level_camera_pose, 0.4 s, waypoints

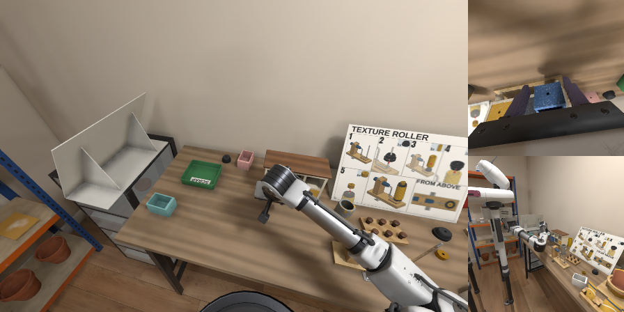R 133 543 395, 11 90 41, -97 1 25, 65. Base. Camera 616, 0 65 76, 100 0 0
R533636349511590541403501525065 B500500500

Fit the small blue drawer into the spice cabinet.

R533636349511590541403500525039
